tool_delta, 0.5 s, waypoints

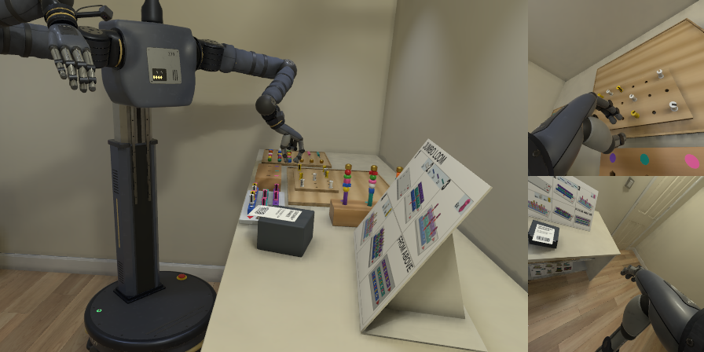R -395 59 881, 0 100 0, 59 0 -81, 96, tips 15 -30 113, 21 123 113, 4 124 114, -13 124 110, -29 118 91. L 115 320 1442, 0 100 -1, -95 0 -32, 23, tips 14 -28 125, 23 -66 126, 7 -66 126, -10 -40 66, -21 -39 59. Base. Camera 410, 1 26 97, 100 -4 0

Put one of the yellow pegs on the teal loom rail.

R500500500500500500500t500500500i500500500m500499500r500500500l500501499 L413428513500500501500t500500500i500500500m500500500r500500500l500500500 B500500500
